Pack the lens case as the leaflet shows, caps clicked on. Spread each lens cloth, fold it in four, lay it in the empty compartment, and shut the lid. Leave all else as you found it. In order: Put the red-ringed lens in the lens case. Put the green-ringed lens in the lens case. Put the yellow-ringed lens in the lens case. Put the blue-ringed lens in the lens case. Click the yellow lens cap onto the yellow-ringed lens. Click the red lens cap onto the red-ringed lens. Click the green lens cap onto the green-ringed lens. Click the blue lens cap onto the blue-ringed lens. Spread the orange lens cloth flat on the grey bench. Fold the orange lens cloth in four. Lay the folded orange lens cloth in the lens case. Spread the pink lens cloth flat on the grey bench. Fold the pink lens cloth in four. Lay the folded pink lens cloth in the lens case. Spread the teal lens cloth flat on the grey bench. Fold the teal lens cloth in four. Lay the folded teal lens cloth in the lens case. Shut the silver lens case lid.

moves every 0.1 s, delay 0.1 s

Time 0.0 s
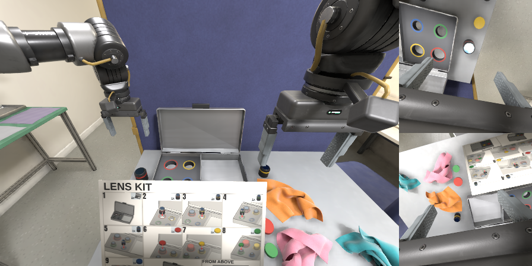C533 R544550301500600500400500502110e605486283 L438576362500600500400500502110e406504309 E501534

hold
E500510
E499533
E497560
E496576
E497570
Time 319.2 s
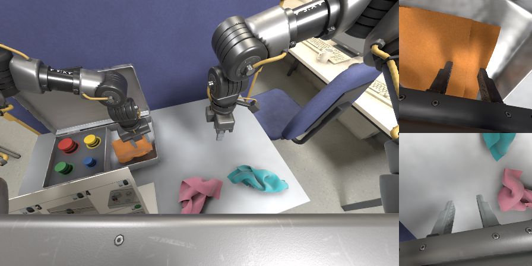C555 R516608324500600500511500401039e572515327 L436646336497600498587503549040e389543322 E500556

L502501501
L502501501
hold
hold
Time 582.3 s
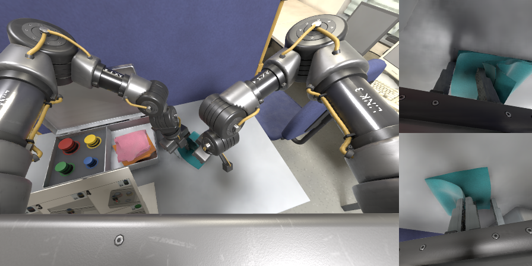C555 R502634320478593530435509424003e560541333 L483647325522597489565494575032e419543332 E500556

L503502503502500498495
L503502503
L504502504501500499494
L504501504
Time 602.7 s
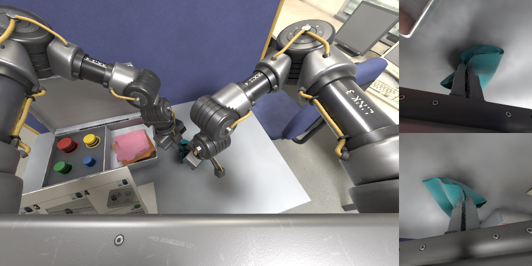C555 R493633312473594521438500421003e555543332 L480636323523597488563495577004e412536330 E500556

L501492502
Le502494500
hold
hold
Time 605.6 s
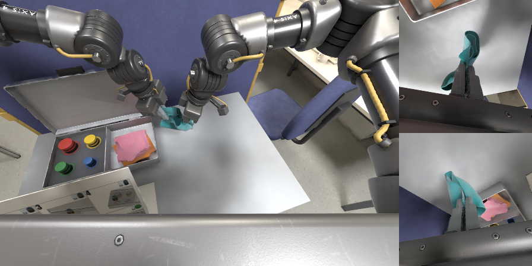C555 R488606338468594512482507402003e569525330 L470608343528596506521487597004e396517320 E500556

hold
hold
hold
hold
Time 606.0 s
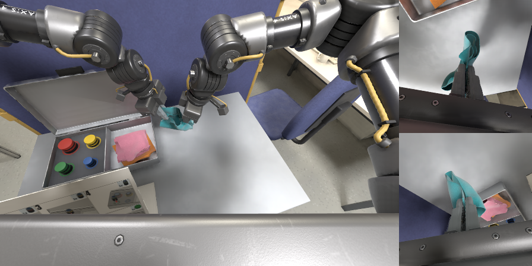C555 R488606338468594513482507402003e569525330 L470608343528596506520488597004e396518320 E500556

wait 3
R495499501500498500500 L495499500501498500500
R490497502501496500500 L489497499501496500500
R483496502501494501500 L481495499501494500500
R479495503502493501500 L476494499501493500500e480495487
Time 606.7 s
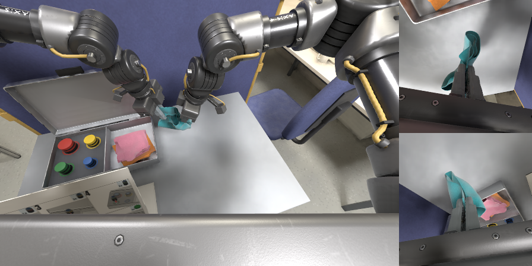C555 R485606338468594512485508401003e567525330 L467607342528596508517487598004e394517319 E500556

R476494504502492501500 L473494499502492500500e478495485
R476494505502492501500 L473495499502492500500e477496484
R476494505502492502500 L473494499502491500500
R476494505502492502500 L473494499502491500500
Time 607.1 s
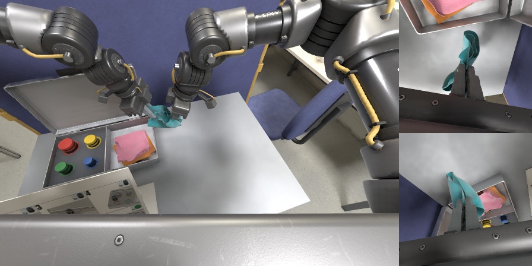C555 R476604340465593510496510401003e560525330 L456605342527595514506484599004e383516312 E500556

R476494504502492502500 L473494498502491500500
R475494504503491501500 L473495498502492500500
R475494504503491501500 L473495498502492500500
R476495504502492501500 L473495498502492500500
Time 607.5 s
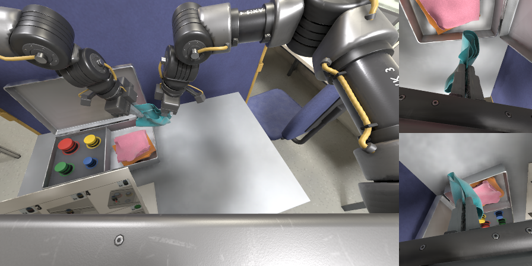C555 R467602342462592509506513401003e554525329 L446603342525595519496482598004e377516307 E500556

R476497503502493502500 L473496498501492500500
R475499502502494502500e480499496 L473498497501493500500e481501480
R474500501502494502500 L473500496502494500500
R474500501502494502500 L473501495502494500500
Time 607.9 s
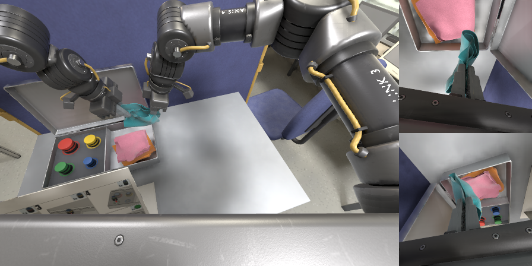C555 R457601343460591508515515402003e546524328 L436602341524594523486480597004e368517299 E500556

R474501499502494502500 L473502494502494501500
R474501500502494502500 L473501495502494501500
R475501500501494502500 L473502496502494501500
R475502500501495502500 L474503496501494500500
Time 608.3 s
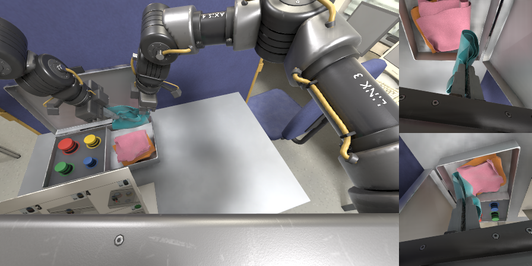C555 R447601343457590507523518404003e538526326 L425602339521594527479477595004e361520291 E500556

R477506501502496502500 L477506497501495500500
R480511503502496502500 L480509500502496500500
R486517505 L485515503502498501500
R490520507501499501500 L490519505
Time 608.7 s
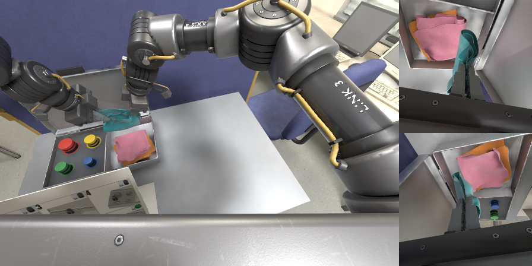C555 R438605344455589505528520406003e529530324 L416606339519593531473475593004e354525284 E500556

R495518506 L494517505
R497512505 L496512504501499500500
R499505502501500500500 L499506502
L500502500
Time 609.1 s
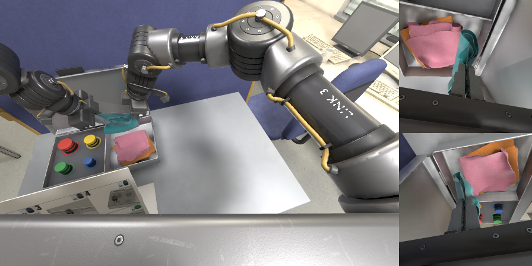C555 R436610346454589506528521406003e527534324 L414611340519593532472474593004e354529284 E500556

hold
hold
hold
R500500500
hold
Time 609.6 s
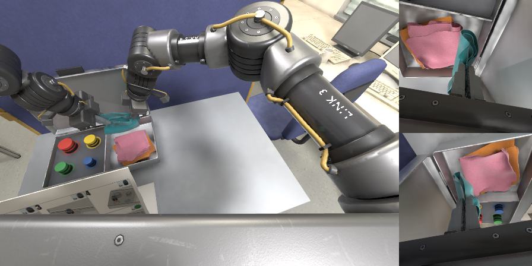C555 R436610346454589506528521406003e526534324 L414611340518593532472474593004e354529284 E500556

hold
hold
hold
R501502499 L500503501501501500500
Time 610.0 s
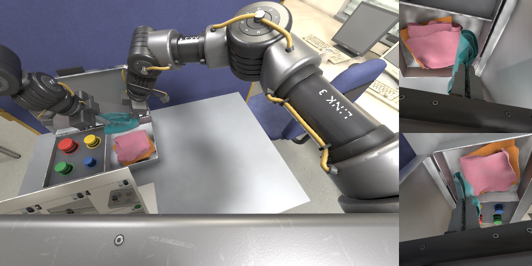C555 R436610346454589507528521406003e526534324 L414611340519593532472474593004e354529284 E500556

R501504499 L501507503
R501506499500501500500 L501512505501501500500
R500508499 L502515506502500500500
R500510498500501500500 L501517506502501501500
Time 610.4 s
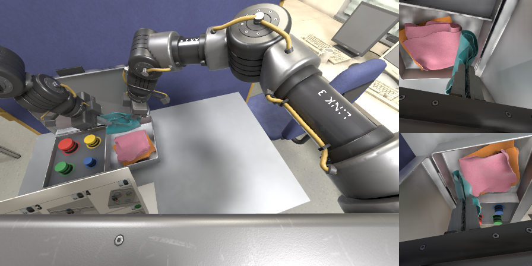C555 R437612346454589507527521406003e527535324 L414614342519593532474473593004e354530286 E500556

R500511497500501500500e499504500 L502517504503501501500
R501513495501501501500 L502516501
R503514493502501501500 L503514497502501500500
R503516492502502501500 L503513494502502500500
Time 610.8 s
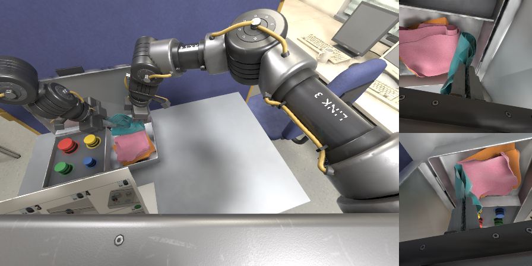C555 R437617344454588508526522406003e527538325 L415621343518592535475470592004e354535288 E500556

R504516492 L503512493
R503516490501501500500 L503512492501501500500
R504516490501501500500 L503511491501501500500e498513499
R504516489501501500500 L503511491
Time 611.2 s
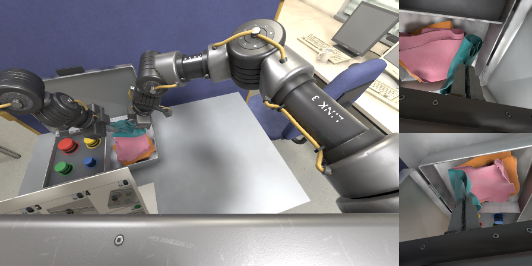C555 R438623341454588511524524406003e528542326 L416626340519591536477468592004e354538287 E500556

R504515489501501500500 L503511490501501500500
R503514488501501500500 L504510490501501500500
R504514488501501500500 L504509490
R504514487501501500500 L503509489500501500500
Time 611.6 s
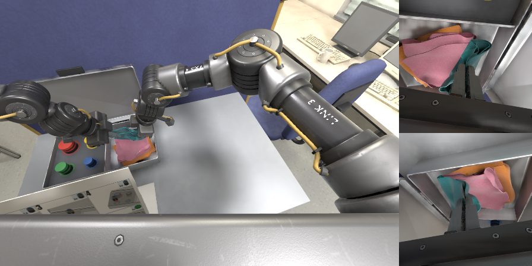C555 R439629337454588513522525406003e529546326 L417631337519591537478467592004e353542286 E500556

R505514487 L503509488
R505513486501501500500 L504509487500501500500
R505512486 L504508488
R504509489 L504506490
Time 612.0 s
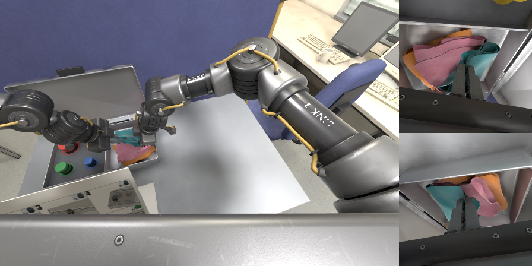C555 R441634332454588514521526406003e530549326 L418634333520591537479467592004e352544286 E500556

R503506493e500502500 L502504494
R502503496e500500500 L501501497
Re500500500
hold
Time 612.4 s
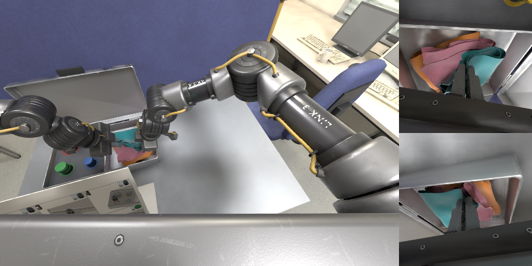C555 R442637329454588514521526406003e530551326 L419635330520591537480467592004e352546286 E500556

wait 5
R501500501
hold
hold
hold
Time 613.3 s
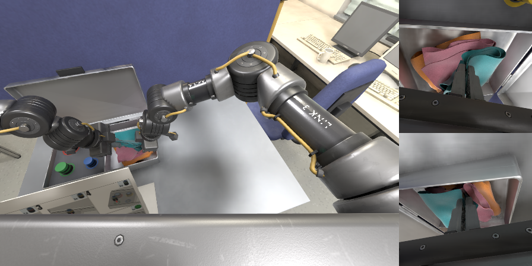C555 R442637329454588514521526406003e530551327 L419635330520591537479467592004e352546286 E500556

R500500499498499500500 L500500500498499500500
R500500498496498500515 L501501499496498499514
R501501496494498499509 L502502496494499499511
R502501493493499498516 L502502492493499498526
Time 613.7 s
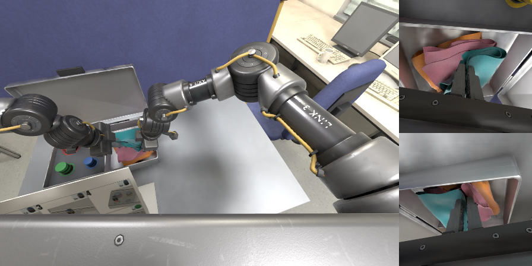C555 R442637329454588510522522405016e531551327 L420636329520592533478472593015e353545287 E500556

R502501491493500498500 L503501488493500498500
R502500490493500498514 L503501485493500498521
R503500490494500499500 L504501484493500499500
R503499491494500499500 L505501484494500499500
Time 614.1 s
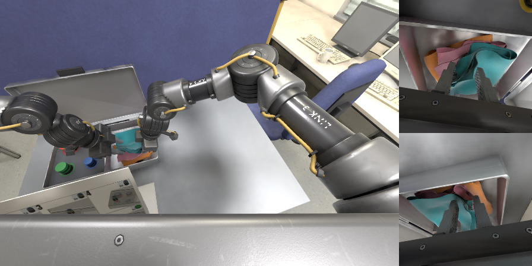C555 R443637325456590501523513404026e531552327 L421636324522595524477481595036e353544287 E500556

R503500491495500499500 L506501485496500499500
R502500492497500499495 L505501486497500499495
R502500492e500496500 L504501486
R502499493499500500493 L503501487499500500489e500500500
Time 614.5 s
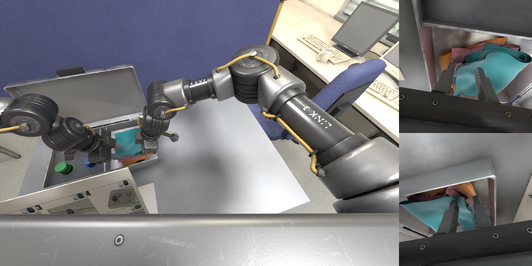C555 R444637322457590497523508403023e531552327 L422637319523595520477485596036e353545287 E500556

R502498495 L504501488e501497501
R502497495 L504499490e501498502
R502497496 L504498492
R502495496 L503496493
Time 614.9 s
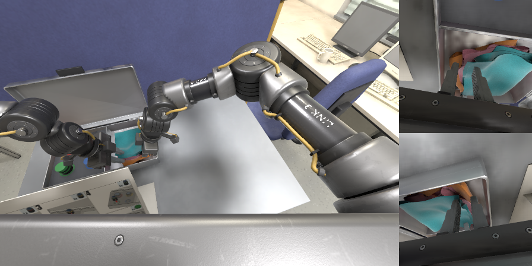C555 R444636320457590497523507403019e531551327 L424637314523595520477486596025e353544288 E500556

R501491497 L501492496
R500487499500500500505 L500487498
R499480503 L500479502
R499473506 L498473504500500500503
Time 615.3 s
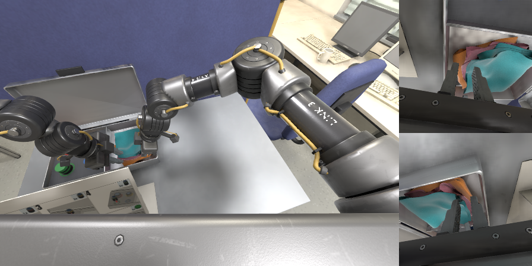C555 R445633319457590497523507403020e532549327 L424633313523595520477486596025e353543287 E500556

R504467511 L494468507
R510465515500500500503 L489466508
R515468516 L486468508
R515473513 L486473506
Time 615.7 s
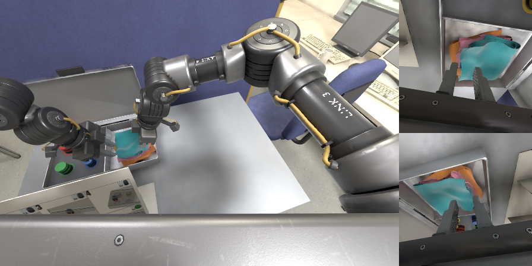C555 R447619325457590497523507403027e537539328 L420619316523595520477485596028e350535281 E500556

R511484509 L490483504
R505494503
hold
hold
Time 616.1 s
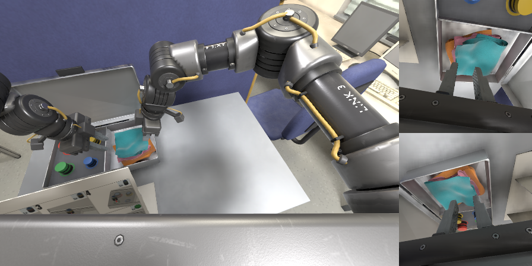C555 R450615327457590497523507403027e540536329 L418615318523595520477486596028e349534277 E500556

hold
R507498500501500498500 L500500501499497500500
R515496501501500497500e507489500 L499501503498493500504e504494506
R526493502501501495500 L498502505496488500500
